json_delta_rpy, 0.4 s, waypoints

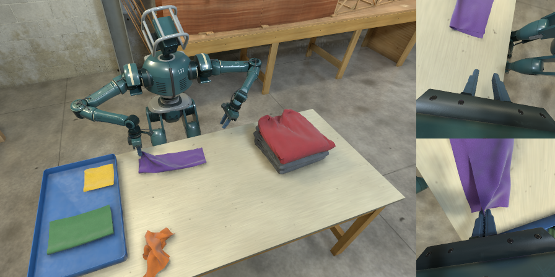R 378 -262 884, 16 -1 -99, 99 -3 16, 2. L 339 251 934, 0 -47 -88, -100 0 0, 30. Base. Camera 1403 -185 1938, -68 22 -70, 30 95 0

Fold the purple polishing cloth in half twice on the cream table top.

{"right": {"position": {"x": -13.2, "y": -4.0, "z": -24.0}, "rotation": {"roll": 0.2, "pitch": -4.4, "yaw": -0.1}, "grip": 0.04}, "left": {"position": {"x": -0.1, "y": -0.1, "z": 0.0}}}
